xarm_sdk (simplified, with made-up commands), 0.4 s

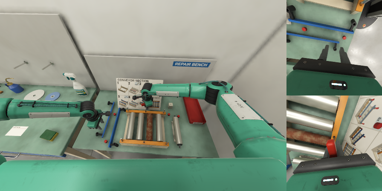R 572 -29 1014, 0 0 -100, 94 34 0, 15. L 413 294 1032, 0 -1 -100, -100 7 -1, 37. Base. Camera 134 1 1674, 65 -1 -76, -1 -100 0
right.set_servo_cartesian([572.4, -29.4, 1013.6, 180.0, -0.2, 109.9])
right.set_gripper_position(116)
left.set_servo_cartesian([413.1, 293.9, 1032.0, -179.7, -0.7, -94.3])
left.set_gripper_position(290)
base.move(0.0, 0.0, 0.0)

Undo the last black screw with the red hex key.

right.set_servo_cartesian([572.4, -29.2, 1011.2, 180.0, -0.1, 121.4])
right.set_gripper_position(0)
left.set_servo_cartesian([413.2, 293.9, 1032.0, -179.7, -0.7, -94.3])
